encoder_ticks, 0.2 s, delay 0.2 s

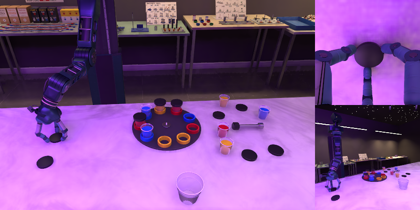R joints 16 26 69 -28 -66 -134, 548 -179 16, 0 0 -100, -54 84 0, 56, tips 0 -33 153, 33 19 152, -32 18 153. Torso joints 813. Base. Camera 1371 156 671, -83 11 -54, 13 99 0
2226,2345,2838,1734,1297,525,56,0,-33,153,33,19,152,-32,18,153,813,0,0,2048

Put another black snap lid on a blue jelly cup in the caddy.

2222,2349,2965,1752,1179,467,41,0,-31,152,29,17,152,-29,16,153,813,0,0,2048
